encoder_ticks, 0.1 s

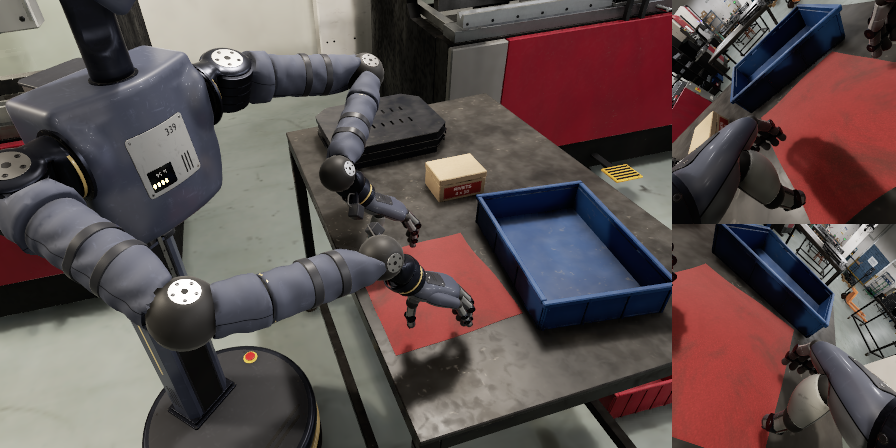R joints 74 4 -95 69 -120 44 -150, 587 131 898, 0 1 -100, 70 72 1, 76, tips 16 1 124, 21 92 126, 4 92 125, -13 93 122, -28 94 107. L joints 69 61 -101 131 29 -93 119, 420 279 900, 1 1 -100, -76 -65 -1, 76, tips 15 -1 124, 21 -92 125, 4 -92 125, -13 -92 122, -27 -91 108. Torso joints 748. Camera 810 -461 1616, -46 64 -61, 84 54 -8
2894,2090,964,2828,678,2553,344,76,16,1,124,21,92,126,4,92,125,-13,93,122,-28,94,107,2832,2743,901,3538,2376,992,3399,76,15,-1,124,21,-92,125,4,-92,125,-13,-92,122,-27,-91,108,748

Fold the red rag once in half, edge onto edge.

2895,2003,972,2700,710,2550,303,76,16,1,125,21,92,126,4,92,126,-13,93,122,-28,94,107,2871,2781,890,3488,2406,1066,3335,76,15,-2,124,21,-92,125,4,-92,125,-13,-92,122,-27,-93,108,748
